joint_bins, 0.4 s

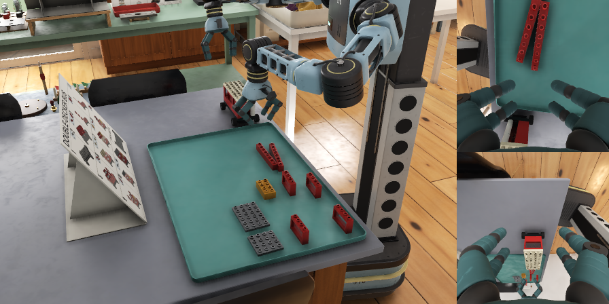R joints 59 57 -52 98 -86 95 23, 470 -240 919, -8 34 -94, -97 -22 1, 80, tips 19 -48 131, 19 48 131, -19 48 131, -19 -48 131. L joints 67 56 -77 122 -104 91 85, 394 187 857, 0 -1 -100, 93 36 0, 47, tips 19 32 116, 19 -31 115, -19 -31 115, -19 32 115. Torso joints 652. Base. Camera 574 1417 1510, -6 -85 -52, -100 9 -3

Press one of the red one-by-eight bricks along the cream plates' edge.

128 128 128 128 128 128 128 182 128 128 128 128 128 128 128 128 128 128 128 128 125 128 127 127 125 125 127 108 128 128 128 128 128 128 128 128 128 128 128 128 128 128 128 128
